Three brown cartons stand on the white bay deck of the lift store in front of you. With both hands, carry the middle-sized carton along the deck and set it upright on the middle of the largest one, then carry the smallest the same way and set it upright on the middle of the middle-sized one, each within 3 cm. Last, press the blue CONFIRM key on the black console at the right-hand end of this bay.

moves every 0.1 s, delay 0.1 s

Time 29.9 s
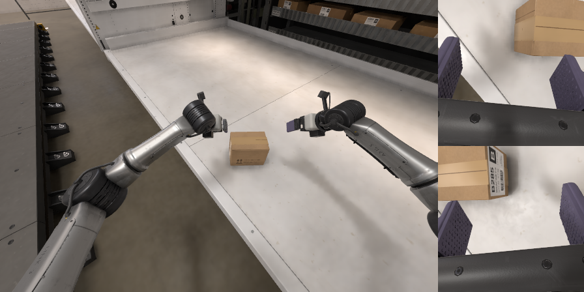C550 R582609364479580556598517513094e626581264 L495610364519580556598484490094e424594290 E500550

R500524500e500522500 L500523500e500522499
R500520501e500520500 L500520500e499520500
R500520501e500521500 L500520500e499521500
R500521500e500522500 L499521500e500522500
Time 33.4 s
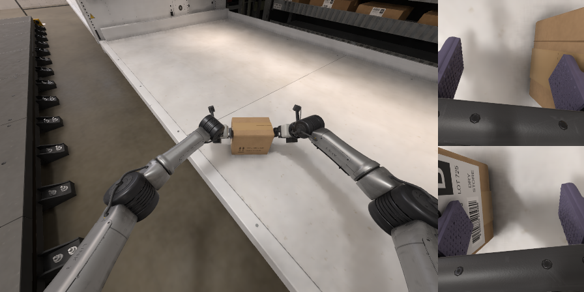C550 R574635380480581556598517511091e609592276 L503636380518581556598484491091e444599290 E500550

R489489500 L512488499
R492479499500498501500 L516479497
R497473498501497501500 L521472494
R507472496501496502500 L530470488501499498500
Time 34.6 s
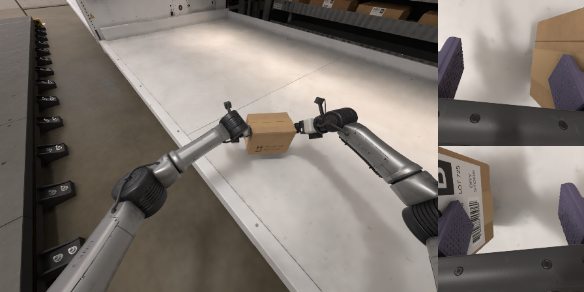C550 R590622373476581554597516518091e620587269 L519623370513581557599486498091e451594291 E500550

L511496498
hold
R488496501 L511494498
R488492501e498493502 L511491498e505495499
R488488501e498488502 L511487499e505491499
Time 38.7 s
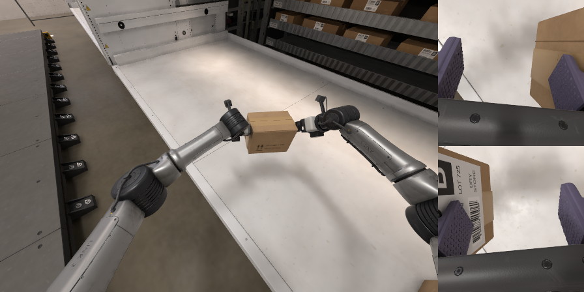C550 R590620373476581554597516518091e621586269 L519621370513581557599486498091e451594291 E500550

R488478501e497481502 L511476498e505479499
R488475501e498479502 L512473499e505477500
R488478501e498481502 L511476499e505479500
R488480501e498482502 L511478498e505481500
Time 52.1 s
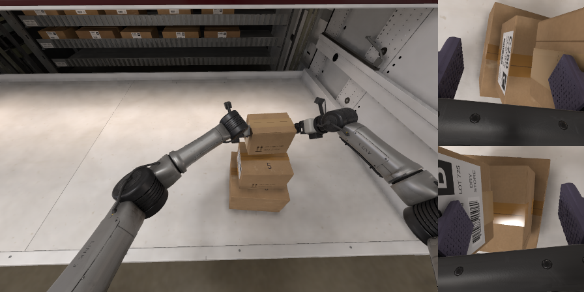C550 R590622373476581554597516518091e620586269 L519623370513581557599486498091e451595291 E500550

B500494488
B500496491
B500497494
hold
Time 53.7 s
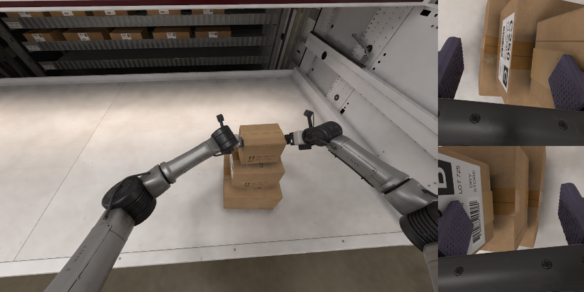C550 R582636368476581554597516518091e621592267 L511637365513581557599486498091e441604288 E500550

R488511500 L511508498
R488506501 L511505498
R487503500
hold
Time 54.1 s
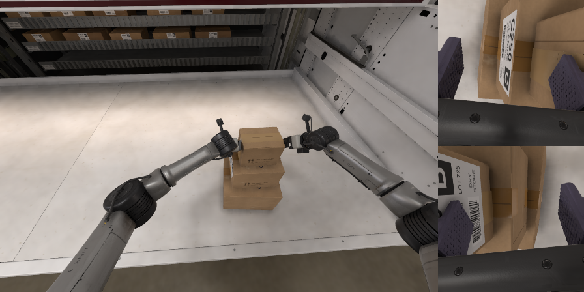C550 R582639368476580554597517519091e621594266 L512640364514581557599485497091e441606287 E500550

hold
R495502500 L502502498
R503502501 L493501497
R510502501500499500500 L486501496
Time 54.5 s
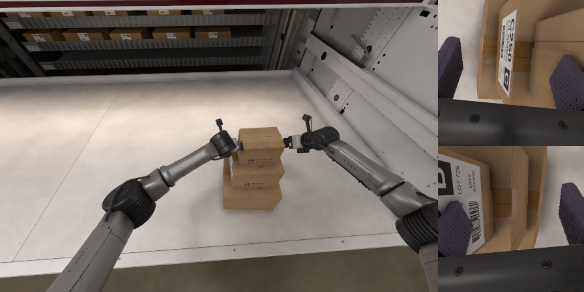C550 R583639368474580554596518519093e621594266 L511640364515581557599484497093e440606287 E500550

R516500500 L481499495
R515491496 L485489491
R512482490 L491477484
R509473482 L489466475
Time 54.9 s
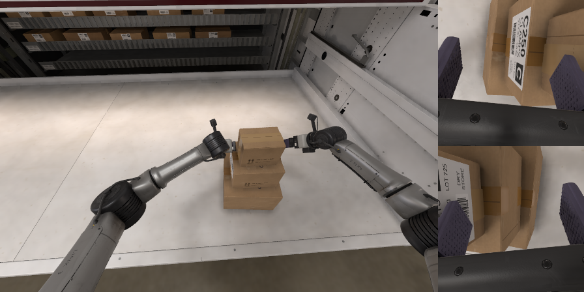C550 R589636367474580554596517520094e624592264 L505635360515581557599484496094e431606287 E500550

R509469477 L481462470
R507467474 L471464470
R506467473 L463469471
R505468471500502499500 L455477474500498501500
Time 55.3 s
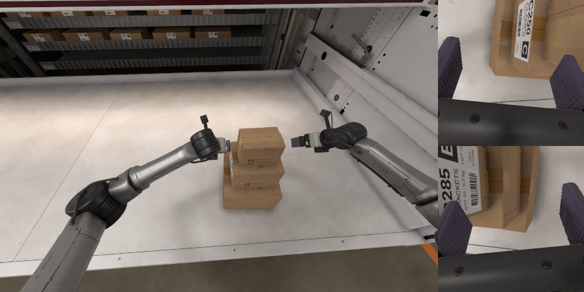C550 R591624358475580554597517520094e631588257 L496622349515580558599484496094e421604286 E500550

R504469471499504498500 L450483477499497501500
R502471470499506498500 L447488479499496502500
R501472469499507498500 L446490481499495503500
R500473468499508498500 L446492481499494503500
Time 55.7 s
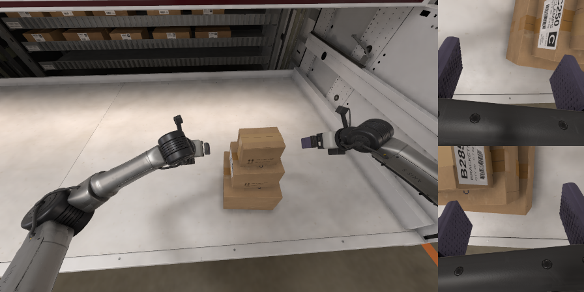C550 R593610343481581556598514512094e640581246 L473615339510581558599486502094e398601278 E500550

R499473467499508497500 L445492481498494503500
R498473467499508497500e511485482 L444491481498494503500
R497473467499508498500 L445491481499494503500
R498473467499508498500 L445492481499494503500
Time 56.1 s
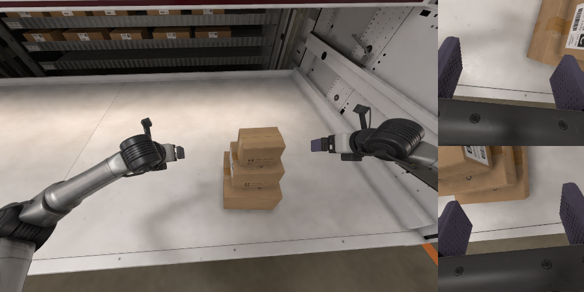C550 R592600331490582556599511501094e643576240 L453611332503582557599490509094e385598270 E500550

R498474467499508497500 L445492481499495503500e462484465
R498473467499508497500 L445491481499495502500e463482462
R498473467499508497500 L446491481499494502500e466481461
R498474466499508497500 L446492481499494503500
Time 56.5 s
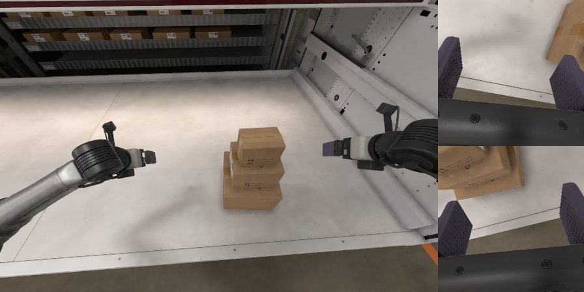C550 R591587316501583556599507488094e646571234 L427608323495583556598494518094e365591251 E500550

R498473466499508497500 L446491481499495503500
R497473467499507498500 L446491481499495503500
R498474468499507498500 L447490481499494503500
R499477470498507498500 L452492483499495502500
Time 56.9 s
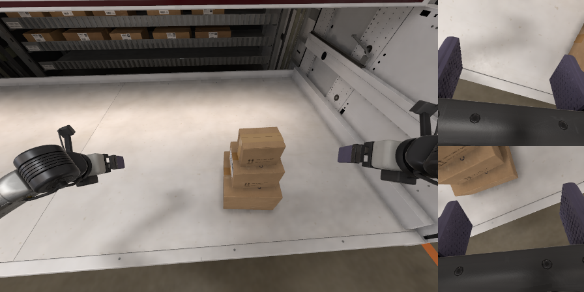C550 R590578303509583556598504479094e647568231 L407604316488583555597498525094e356585237 E500550

R499480475498506498500 L460494486499496502500
R499484481499505498500 L469495490499497502500
R499488487500504498500 L478496493500498501500
R499494493 L488498496
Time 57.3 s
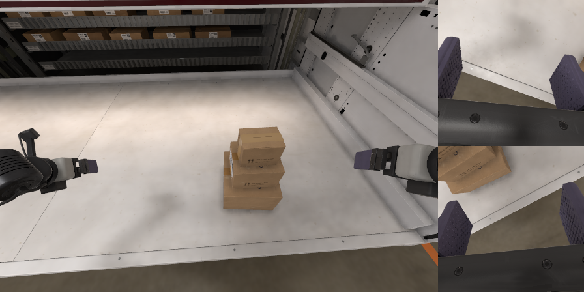C550 R590570294516583554596501471094e647565231 L391602311483583553595500530094e351577223 E500550

L496499498500499500500
R500500500 L500500500
hold
hold
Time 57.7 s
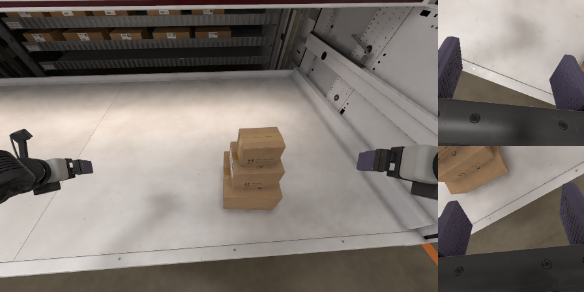C550 R590569292517583553595500470094e647564231 L389601310482583553595500531094e350576220 E500550

hold
E492495
E470479
E437456
E404432
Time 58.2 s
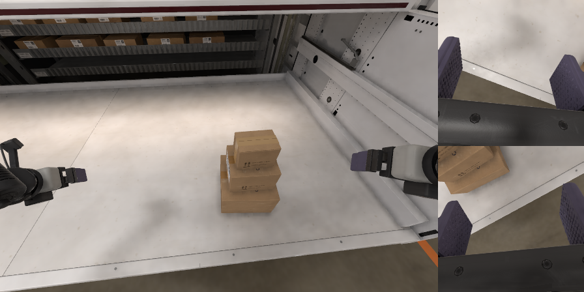C548 R586570297513583554597500476094e647565239 L385602302479583552593500537094e351577211 E496548

E379414
E369407
E375412
E398429
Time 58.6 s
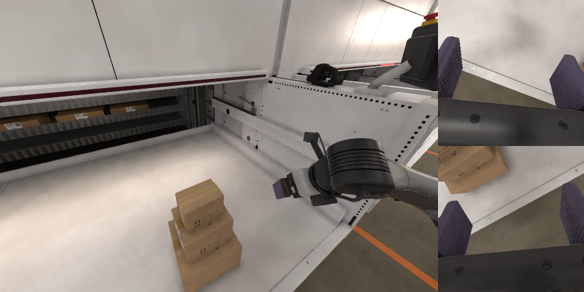C528 R544578326487583554597500524094e625573303 L364610236457583536565500576094e377585139 E468528

E434453
hold
hold
hold
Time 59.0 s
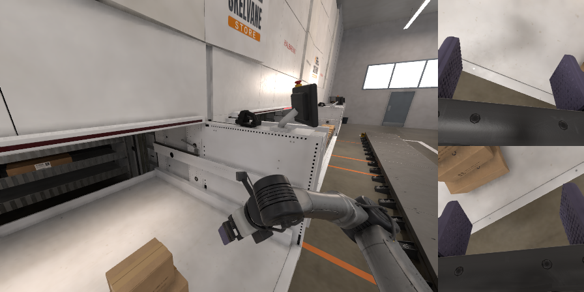C516 R514583333472583548586500551094e598578335 L367615196449583522541500591094e407590107 E452516

hold
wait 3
B500496498
B501489493
B502479486
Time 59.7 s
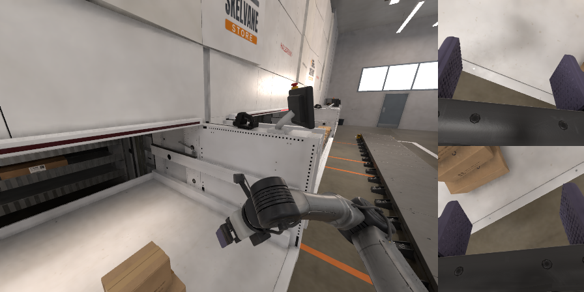C516 R513583333471583548586500551094e597578336 L367615195449583522540501592094e408590106 E451516

B502470480
B503461475
B505453470
B507446466
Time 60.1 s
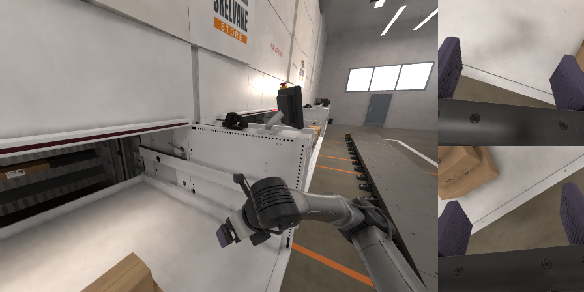C516 R513583333471583548586500551094e600578337 L367615195449583522540501592094e408590110 E451516

B508440462
B510436460
B514433457
B517430455
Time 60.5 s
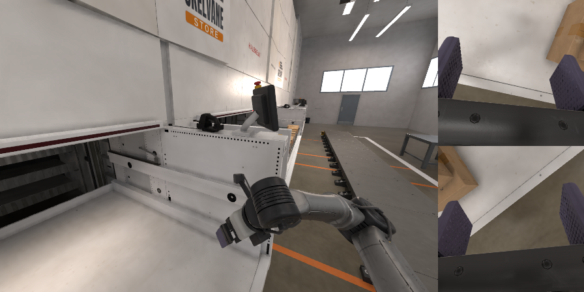C516 R513583333471583548586500551094e597578336 L367615195449583522540500592094e407590106 E451516

B518430455
B520432456
B522435457
B523439459
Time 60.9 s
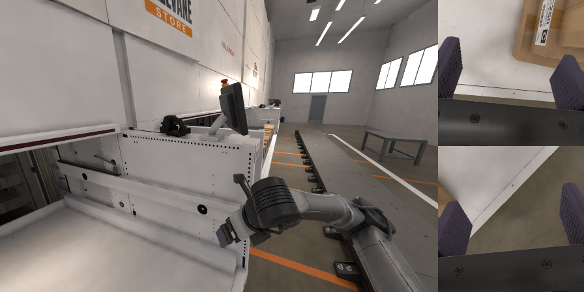C516 R513583334471583548586500551094e597578335 L367615196449583522540500592094e407590106 E451516

B523444462
B522451466
B520458470
B517465475
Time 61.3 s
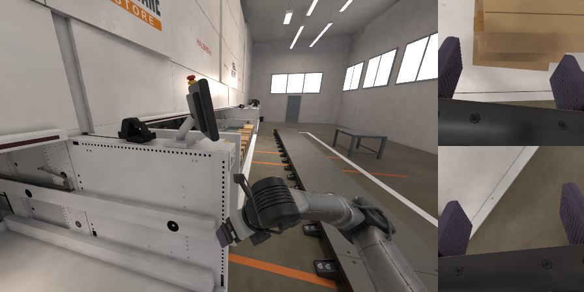C516 R513583334471583548586500551094e599578337 L367615196449583522540500592094e407590110 E451516

B514473480
B510482487
B506491493
B502496498
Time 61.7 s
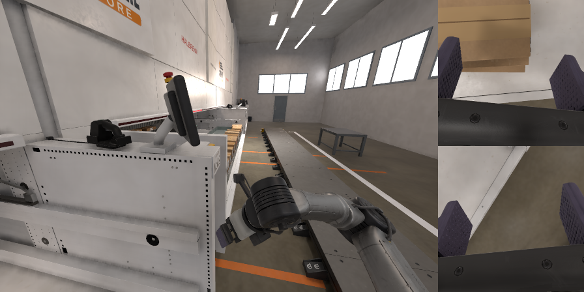C516 R513583334471583548586500551094e597578335 L367615196449583522540500592094e407590106 E451516

B503495500
B507489500
R500498502500500500500 B511482500
B514475500
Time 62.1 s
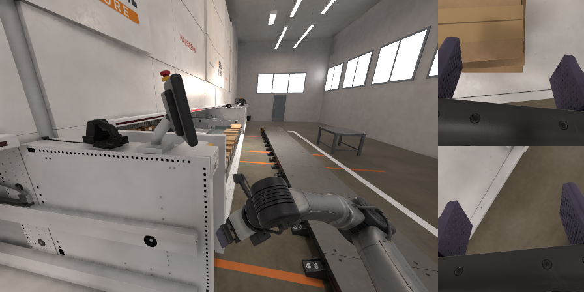C516 R513583333471583548586500551094e597578337 L367615195449583522540501592094e408590108 E451516

B518469500
B521464500
B524459500
B527454499
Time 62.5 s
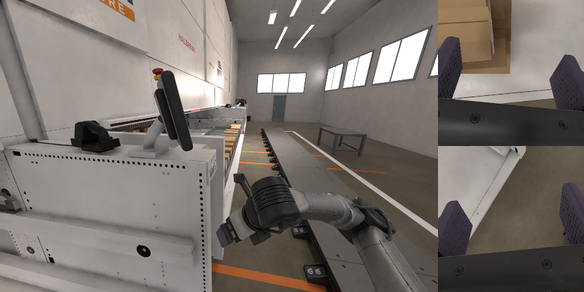C516 R513583333471583548586500551094e598578338 L367615195449583522540500592094e408590109 E451516

B530450499
B532446500
B534443500
B535440500
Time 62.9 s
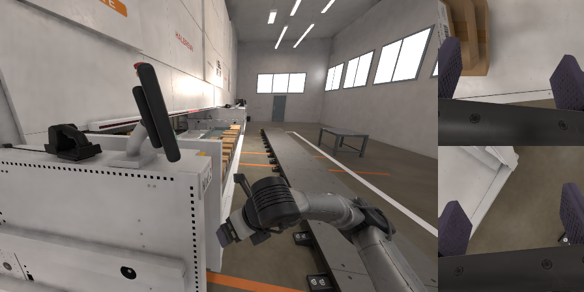C516 R513583333471583548586500551094e598578339 L367615195449583522540500592094e408590110 E451516

B536438500
B538437500
B539436500
B538435500
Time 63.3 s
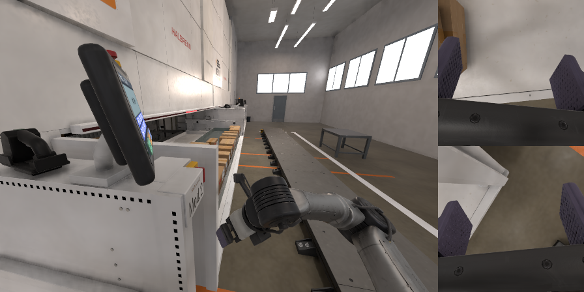C516 R513583333471583548586500551094e597578336 L367615195449583522540500592094e407590106 E451516

B538435500
B538437500
R499500500 B537438500
B535440500
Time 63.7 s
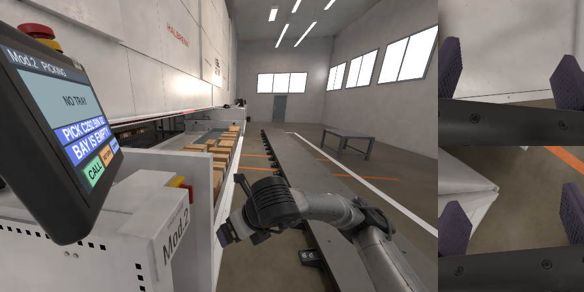C516 R513583334471583548586500551094e597578335 L367615195449583522540500592094e407590106 E451516

B533443499
B532447499
B530451500
B527454500
